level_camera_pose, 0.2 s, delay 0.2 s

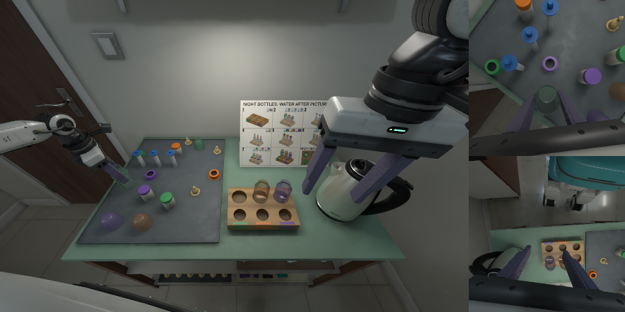R 183 249 166, 0 100 0, -98 0 21, 77. L -446 485 392, 12 98 12, 71 0 -71, 54. Base. Head 12 44. Camera 559, 0 69 72, 100 0 0
R546562291500600500402500521077 L388621348512598512571500429054 B500500500 E500500

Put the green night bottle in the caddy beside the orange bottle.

R546563291500600500402500521055 L388620348512598512571500429051 E499500
